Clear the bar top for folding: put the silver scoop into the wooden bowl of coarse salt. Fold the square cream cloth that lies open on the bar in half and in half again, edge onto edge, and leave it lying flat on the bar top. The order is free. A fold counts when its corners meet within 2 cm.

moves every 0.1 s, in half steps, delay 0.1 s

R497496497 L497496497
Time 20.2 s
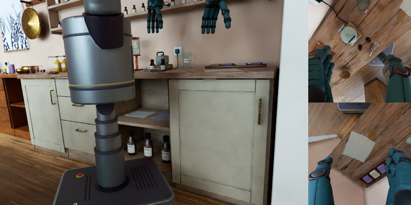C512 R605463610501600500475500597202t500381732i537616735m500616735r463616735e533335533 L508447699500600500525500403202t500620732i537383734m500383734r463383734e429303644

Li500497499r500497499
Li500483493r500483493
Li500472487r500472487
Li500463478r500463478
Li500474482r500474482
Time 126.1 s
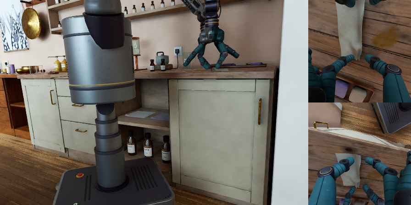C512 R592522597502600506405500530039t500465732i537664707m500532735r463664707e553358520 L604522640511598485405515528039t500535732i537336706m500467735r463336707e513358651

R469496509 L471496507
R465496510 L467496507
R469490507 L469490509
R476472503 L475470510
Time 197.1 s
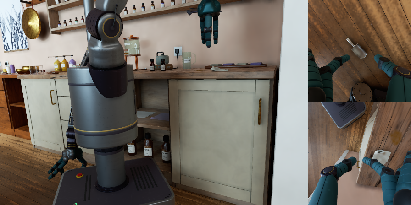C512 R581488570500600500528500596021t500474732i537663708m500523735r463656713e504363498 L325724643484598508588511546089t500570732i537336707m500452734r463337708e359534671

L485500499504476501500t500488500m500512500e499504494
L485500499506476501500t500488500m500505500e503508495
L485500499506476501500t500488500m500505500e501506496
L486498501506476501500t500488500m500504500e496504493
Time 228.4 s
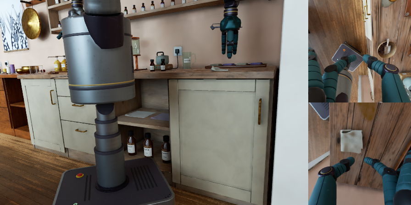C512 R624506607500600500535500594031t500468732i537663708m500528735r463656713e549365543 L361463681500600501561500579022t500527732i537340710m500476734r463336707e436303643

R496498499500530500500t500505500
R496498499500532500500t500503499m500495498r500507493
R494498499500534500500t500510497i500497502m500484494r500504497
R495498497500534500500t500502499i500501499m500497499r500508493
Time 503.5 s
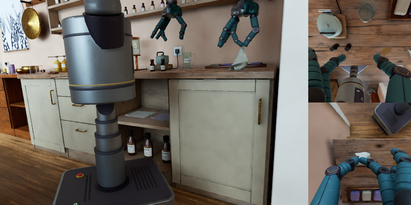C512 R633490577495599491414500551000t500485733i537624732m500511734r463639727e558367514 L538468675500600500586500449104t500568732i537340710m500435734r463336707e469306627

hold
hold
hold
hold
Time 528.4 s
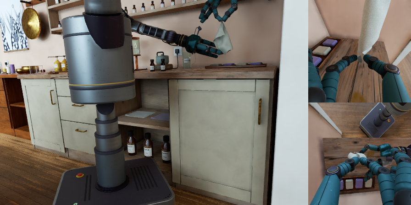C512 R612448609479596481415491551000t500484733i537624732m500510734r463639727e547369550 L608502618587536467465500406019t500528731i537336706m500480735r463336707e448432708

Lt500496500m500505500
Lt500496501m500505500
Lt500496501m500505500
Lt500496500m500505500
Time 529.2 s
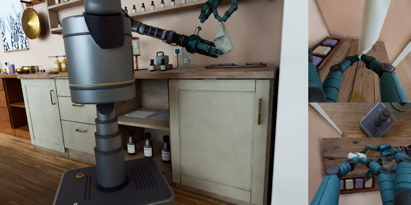C512 R612448609479596481415491551000t500484733i537624732m500510734r463639727e547369550 L608502618587536467465500406000t500519733i537336706m500491736r463336707e448432708

Lt500494499m500504499
Lt500497499
Lt500487494i500505504m500520491r500505504
Lt500477489i500510508m500535481r500509508
Lt500470485i500510508m500545473r500510508
Li500510508r500510508
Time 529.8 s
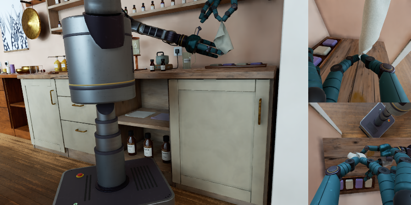C512 R612448609479596481415491551000t500484733i537624732m500510734r463639727e547369550 L608502618587536467465500406000t500518733i537341710m500491736r463340710e448432708

Li500510507r500510507
Li500511507r500511507
Li500511507r500511507
Li500511507r500511507
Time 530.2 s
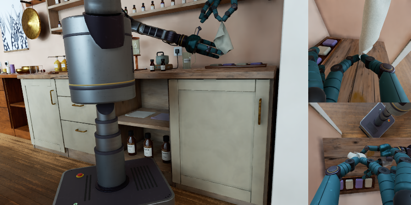C512 R612448609479596481415491551000t500484733i537624732m500510734r463639727e547369550 L608502618587536467465500406000t500517733i537354720m500492735r463354720e448432708

Li500511506r500511506
Li500511506r500511506
Li500511506r500511505
Li500508504r500508504
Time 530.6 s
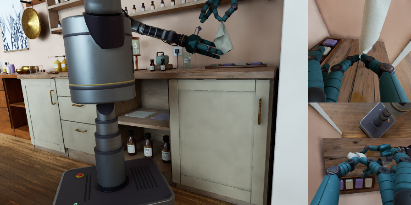C512 R612448609479596481415491551000t500484733i537624732m500510734r463639727e547369550 L608502618587536467465500406000t500517733i537369729m500492735r463369729e448432708

hold
hold
hold
hold
Lr500501500
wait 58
R497498495 L500496500
R498498492 L503496503
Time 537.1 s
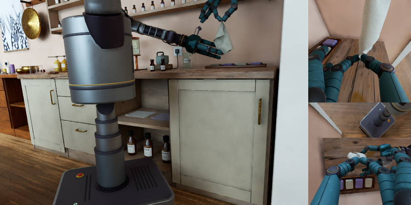C512 R612448609479596481415491551000t500484733i537624732m500510734r463639727e547369550 L608502618587536467465500406000t500517733i537375732m500492735r463376732e448432708

R499502488502500498500 L506496509502502502500
R501504485 L509496514503502503500
R504506481503500497500 L514494517503504505500
R508508480503500497500 L517492523503504505500
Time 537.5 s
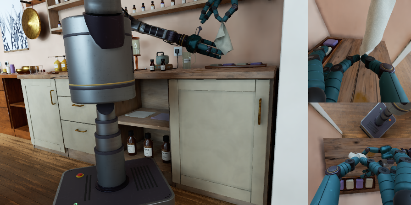C512 R613449608480596481414492551000t500484733i537624732m500510734r463639727e547367548 L610502621587537467464500407000t500517733i537375732m500492735r463376732e449429709

R509510477503500497500 L523490528504506507500
R509512475505498497500 L523488532506506507500
R510514471505498495500e514494460 L525480531506506507500
R512514469505498495500e512496461 L527476531506506509500
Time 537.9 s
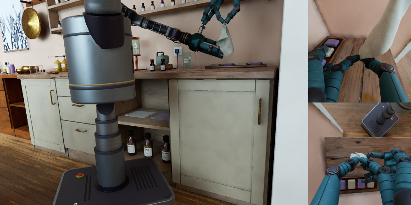C512 R615452604482597483414493550000t500484733i537624732m500510734r463639727e549364541 L615501627583542464460501408000t500517733i537375732m500492735r463376732e454418709

R513514468507498494500 L529468530506508509500
R515516468507500494500 L531466530506508509500
R515518466507500494500 L530460526508508508500
R515518468505498495500 L531456520508508508500
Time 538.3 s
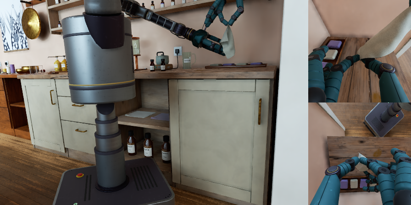C512 R619457597487598487413495549000t500484733i537624732m500510734r463639727e551359528 L622495635578548460453501412000t500517733i537375732m500492735r463376732e464397705

R515516466505498495500 L530452516506508509500
R513516468507498494500 L529450512506508509500
R513516468507498494500 L528448506508508508500
R512516471505498495500 L525448501508506508500
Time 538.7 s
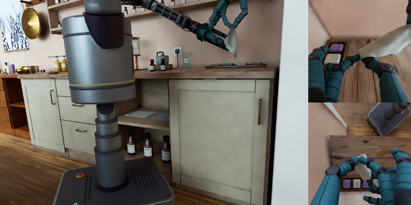C512 R623462592491599490412497548000t500484733i537624732m500510734r463639727e551357522 L627487638572553456448501415000t500517733i537375732m500492735r463376732e470384700

R512514471505500495500 L522450497506506507500
R511512475505500495500 L521452495505506505500
R509510477 L517458492505506505500
R508508480503498497500 L514462489503506505500
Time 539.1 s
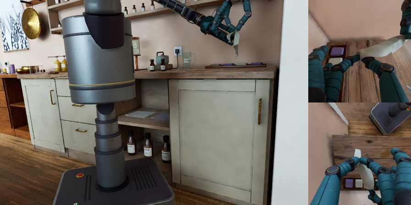C512 R627466586495600493412499547000t500484733i537624732m500510734r463639727e552355515 L633476638566559454442500418000t500517733i537375732m500492735r463376732e479369690

R506508482 L512468489503504503500
R505504485502500498500 L508476490503502503500
R502502489502500498500 L504482491
R500500492 L501486494
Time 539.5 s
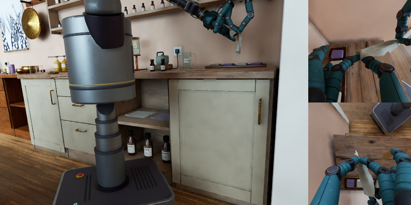C512 R629468584497600495412500547000t500484733i537624732m500510734r463639727e552354512 L636471636563562452440500420000t500517733i537375732m500492735r463376732e482364686

L499492496
L500496498500502500500
L500496498500502500500
hold
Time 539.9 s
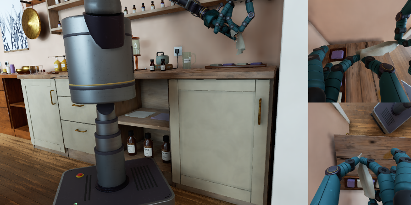C512 R629468583497600495411500546000t500484733i537624732m500510734r463639727e552354511 L636470636562562452439500420000t500517733i537375732m500492735r463376732e483363686

hold
hold
hold
hold
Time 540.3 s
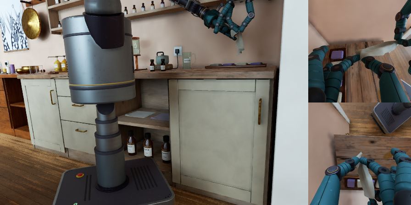C512 R629468583497600495411500546000t500484733i537624732m500510734r463639727e552354511 L636470636562562452439500421000t500517733i537375732m500492735r463376732e483363686

R500498498
hold
hold
R497496497
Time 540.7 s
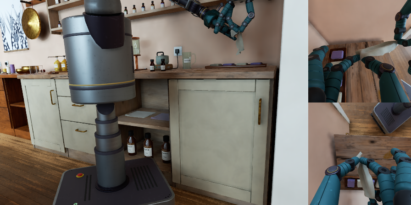C512 R629469583497600495411500546000t500484733i537624732m500510734r463639727e552354512 L636470636562562452439500420000t500517733i537375732m500492735r463376732e483364686

hold
hold
hold
hold
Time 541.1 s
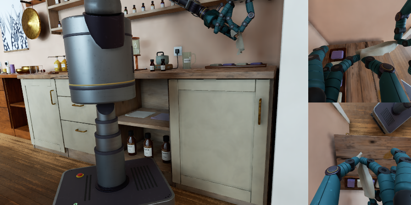C512 R629468583497600495411500546000t500484733i537624732m500510734r463639727e552354511 L636470636562562452439500420000t500517733i537375732m500492735r463376732e483364686

hold
hold
hold
hold
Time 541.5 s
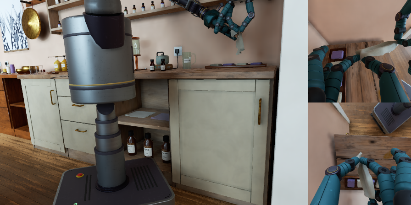C512 R629468583497600495411500546000t500484733i537624732m500510734r463639727e552354512 L636470636562562452439500420000t500517733i537375732m500492735r463376732e483364686

hold
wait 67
R497498497 L496498499
R495502497 L496502499
R494506499 L495506497502500500500
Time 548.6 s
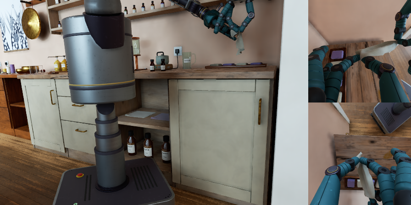C512 R629469583497600495411500546000t500484733i537624732m500510734r463639727e552354512 L636470636562562452439500420000t500517733i537375732m500492735r463376732e482364686

R494510499 L493510497
R492514500 L491514498504498501500
R490518500 L490518500
R488524501 L487522497504498501500
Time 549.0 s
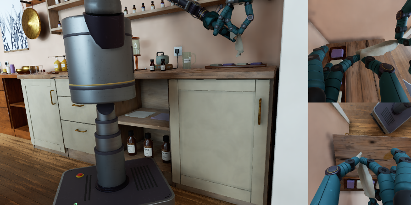C512 R627473584497600495411500546000t500484733i537624732m500510734r463639727e553355512 L634474636563563454440501420000t500517733i537375732m500492735r463376732e483364686

R486528503 L486528501507498503500
R486530503502502498500 L485530499507498503500
R482530504 L484534500507498503500
R473526506 L472536502507498503500
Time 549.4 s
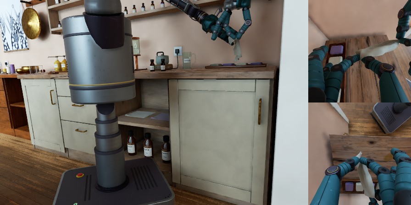C512 R625480585498600495412500547000t500484733i537624732m500510734r463639727e553356512 L632482637562566458441504419000t500517733i537375732m500492735r463376732e483364685

R461522509 L462534506507498503500
R455518510500502500500 L453534508509498502500
R453518510 L451536509509498504500
R453522508 L452538506509498504500
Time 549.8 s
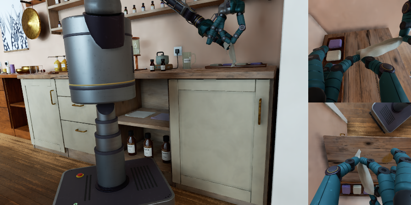C512 R617485588498600495412501548000t500484733i537624732m500510734r463639727e552354512 L624490639562569462442507419000t500517733i537375732m500492735r463376732e481363686

R453524508502500500500 L454540506507500505500
R453522510 L455540508507500505500
R452520513502502502500 L453540508509498504500
R452520515 L451540509509498504500
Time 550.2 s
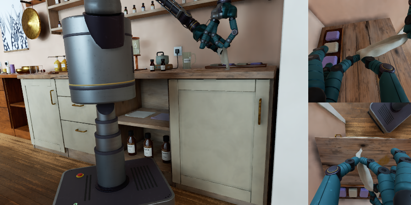C512 R607491590499600496413501549000t500484733i537624732m500510734r463639727e551351512 L614499641561572467443511418000t500517733i537375732m500492735r463376732e479363688

R454522512 L453538508509498504500
R456518512 L457534508507498505500
R459514511e504508507 L458534505507498505500
R462510513500502500500e504508507 L460532505507498505500
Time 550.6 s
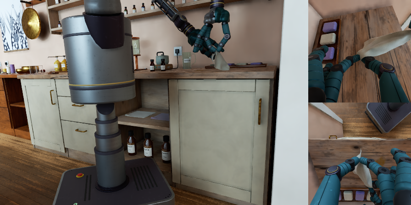C512 R598496594499600496413501549000t500484733i537624732m500510734r463639727e549350514 L604508643560575472445514418000t500517733i537375732m500492735r463376732e477362688

R464510512e502506510 L464528504507498503500
R466508512e501506512 L466526503507500503500
R470508511502500502500e501506512 L468524505507500503500
R473506508e500506510 L472520504505500503500
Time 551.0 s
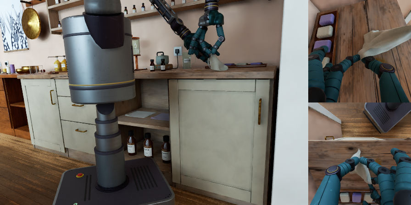C512 R590499597499600496414501550000t500484733i537624732m500510734r463639727e548349517 L596516645560577477445518418000t500517733i537375732m500492735r463376732e476363689

R477504505e502508510 L478516503505498503500
R480502504 L482512500
R485502505 L485508499503500503500
R490500502 L488504501
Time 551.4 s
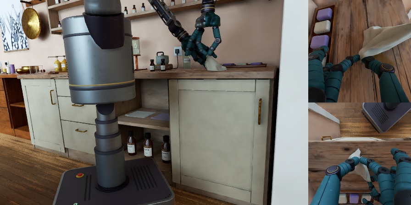C512 R586500599499600497414501550000t500484733i537624732m500510734r463639727e548349518 L592519646559578479446519418000t500517733i537375732m500492735r463376732e477363689

R494500501 L492502500502500502500
R496498499
hold
hold
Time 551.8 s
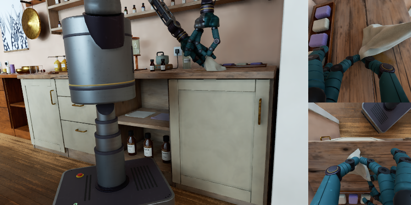C512 R585501599499600497413500550000t500484733i537624732m500510734r463639727e548349518 L591521646558579480445519419000t500517733i537375732m500492735r463376732e477363688

hold
hold
hold
hold
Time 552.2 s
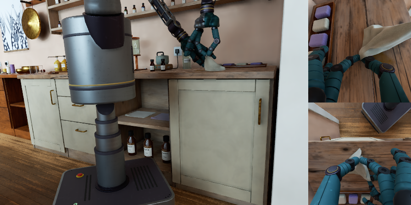C512 R585501599499600497413500550000t500484733i537624732m500510734r463639727e548349518 L591520646558579480445519419000t500517733i537375732m500492735r463376732e477363688

hold
hold
hold
hold
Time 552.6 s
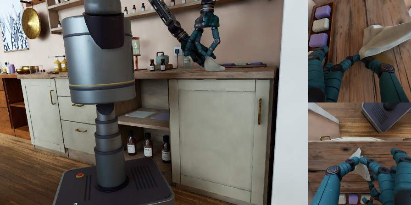C512 R585501599498600497413500550000t500484733i537624732m500510734r463639727e548349518 L591520646558579480445519419000t500517733i537375732m500492735r463376732e477362688

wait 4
Lt500472486i500498499m500541476r500497499
Lt500486492i500485492m500521487r500485493
Lt500505497i500478488m500493496r500471484
Lt500515499i500471482m500479499r500472482
Lt500517501i500478485m500477501r500479485
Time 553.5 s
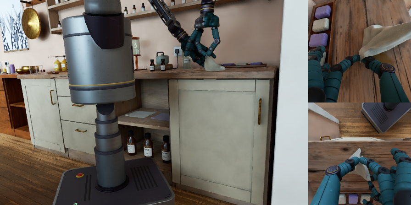C512 R585501599498600497413500550000t500484733i537624732m500510734r463639727e548349518 L591520646558579480445519418001t500518730i537358723m500489732r463354721e478362688

Li500484487m500483502r500486488
Lt500505501i500491492m500495501
Lt500501500
Lr500498499
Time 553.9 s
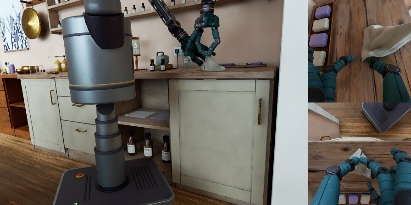C512 R585501599498600497413500550000t500484733i537624732m500510734r463639727e548349518 L591520646558579480445520418036t500533732i537338708m500469734r463338708e478362688

Lt500499500
hold
hold
hold
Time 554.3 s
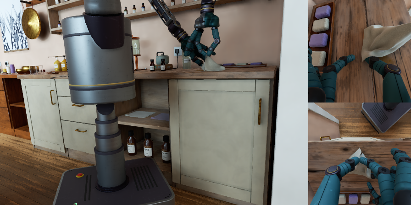C512 R585501599498600497413500550000t500484733i537624732m500510734r463639727e548349518 L591520646558579480445519419034t500533732i537336706m500470735r463335706e478362688

hold
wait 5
L483490506
R499496496502502498500 L469484515
R497496497503502497500 L462480521498498500500
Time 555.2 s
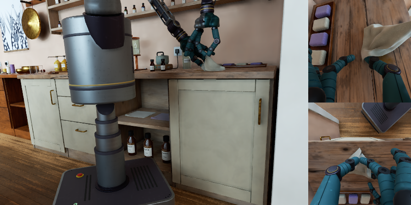C512 R585501599499600497414500550000t500484733i537624732m500510734r463639727e548349518 L589520648558579480446520418034t500532732i537336706m500470735r463336707e476362688

R495496497505500497500 L463478518497496503500t500503500m500498500
R497496495507500496500 L474470514495492507500t500505500m500495500
R499496494509500494500 L485462505492486512500
R501496494511500493500 L492454502490478519500
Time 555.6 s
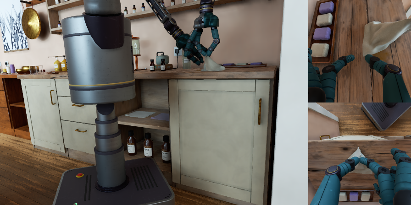C512 R585501599502600502414501551000t500484733i537624732m500510734r463639727e546346515 L582514652556581481451514414042t500536732i537336706m500466735r463336707e470354687

R497498495511498495500 L496448499488476521500
R497496495511498495500 L502450498489474523500
R497496495511500493500 L505460497491474523500
R497496495509500494500 L513468493493474522500e562448408
